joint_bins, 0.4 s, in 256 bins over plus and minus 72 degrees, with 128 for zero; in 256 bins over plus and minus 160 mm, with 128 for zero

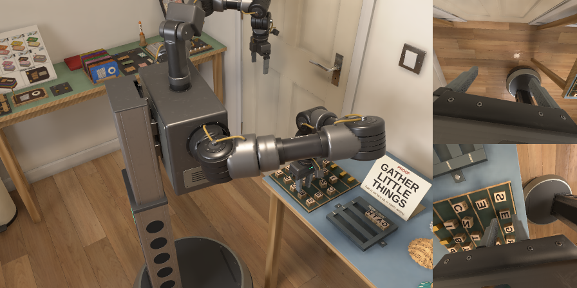R joints 100 23 -114 125 -69 -4 89, 415 -168 57, 0 0 -100, -99 -17 0, 31. L joints 124 48 -121 93 -84 21 130, 524 426 225, 0 0 -100, 0 -100 0, 110. Torso joints 680. Base. Camera -189 -1001 1070, 25 73 -63, 93 -36 -4

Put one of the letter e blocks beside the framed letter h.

125 128 127 126 129 125 127 72 128 128 128 128 128 128 128 255 128 128 128 128
